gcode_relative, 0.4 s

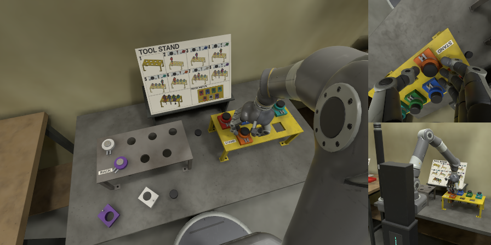R 511 -207 200, 2 0 -100, 66 75 1, 49, tips 0 -37 175, 30 35 178, 0 36 178, -30 35 178. Base. Camera 222 151 839, 52 -14 -84, -27 -96 0

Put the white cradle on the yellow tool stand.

G91 G1 X-2.5 Y5.6 Z27.7 A0.0 B0.0 C0.0 S75.9
M100 (thumb) 0.0 -8.0 0.0
M100 (index) 0.0 8.1 0.0
M100 (middle) 0.0 8.0 0.0
M100 (ring) 0.0 8.1 0.0
